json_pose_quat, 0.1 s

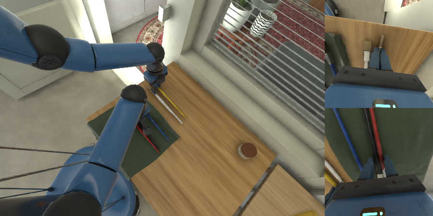R 418 15 20, 0 0 -100, -100 0 0, 32. L 606 113 19, 12 -1 -99, 99 -2 12, 8. Base. Camera 293 -200 679, 35 27 -90, 76 -65 9
{"right": {"position": [0.418, 0.015, 0.020], "rotation": [0.001, -0.707, 0.707, 0.003], "gripper": 0.032}, "left": {"position": [0.606, 0.113, 0.019], "rotation": [0.047, 0.713, 0.699, 0.041], "gripper": 0.008}, "base": [0.000, 0.000, 0.000]}

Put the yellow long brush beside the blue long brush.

{"right": {"position": [0.418, 0.015, 0.030]}, "left": {"gripper": 0.000}}
